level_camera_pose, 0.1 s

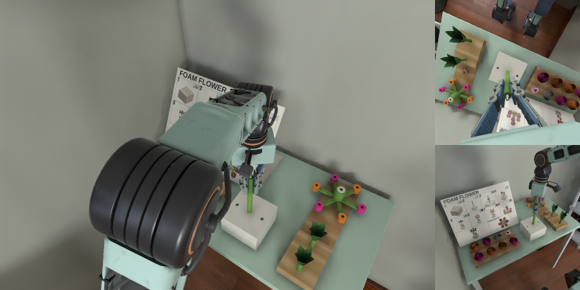R 49 641 448, 0 100 0, -100 0 -4, 12. Base. Camera 842, -4 73 68, 100 6 0
R512660362500600500400500496012 B500500500

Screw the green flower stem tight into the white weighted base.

R512660362500600500410500543000
